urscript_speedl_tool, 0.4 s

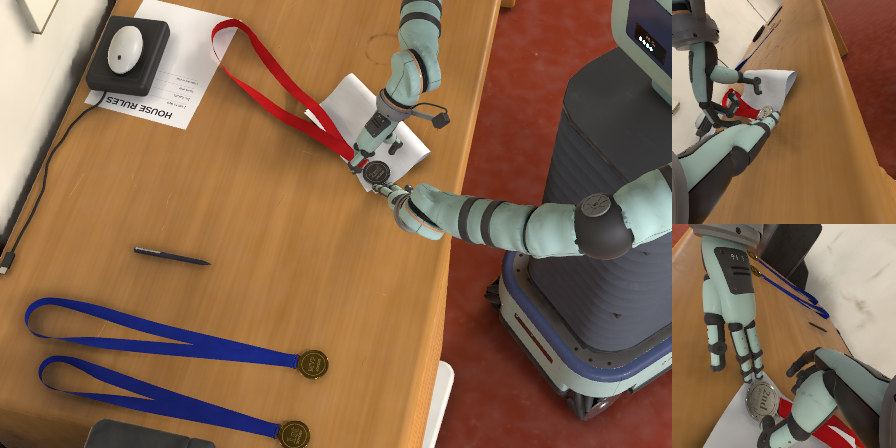R -20 1463 953, 2 100 1, -85 2 -52, 38, tips 13 5 95, 13 74 96, 5 37 62. L 24 1503 842, -5 99 -10, 43 -7 -90, 25, tips 47 -87 63, 23 -121 81, 4 -129 86. Camera 2253, -5 87 49, 100 6 0

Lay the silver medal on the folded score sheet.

speedl(in_tool([-0.112, 0.033, -0.109, -0.02, -0.01, -0.46]), a=5) # right
rq_move(136) # right
set_thumb([0.000, 0.000, 0.000]) # right
set_index([0.000, 0.000, 0.000]) # right
set_middle([0.000, 0.000, 0.000]) # right
speedl(in_tool([-0.003, 0.004, -0.015, 0.00, 0.00, 0.00]), a=5) # left
rq_move(179) # left
set_thumb([0.000, 0.000, 0.000]) # left
set_index([0.000, 0.000, 0.000]) # left
set_middle([-0.003, 0.000, -0.001]) # left
